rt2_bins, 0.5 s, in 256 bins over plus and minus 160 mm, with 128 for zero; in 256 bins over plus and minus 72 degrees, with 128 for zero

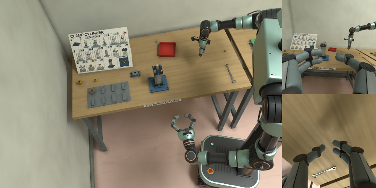R 347 -495 954, 0 -1 -100, -14 -99 0, 18, tips 0 -18 145, 12 17 146, -12 17 147. L 421 93 1081, 37 -92 11, -93 -37 0, 29, tips 0 24 129, 12 -23 131, -12 -23 131. Base. Camera 395 754 2317, 19 -52 -84, -97 -21 -9

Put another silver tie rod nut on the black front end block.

0 78 91 112 128 128 117 215 128 127 128 128 128 128 128 128 128 128 128 128 128 128 128 196 128 128 128 128 128 128 128 128 128 128 128 128
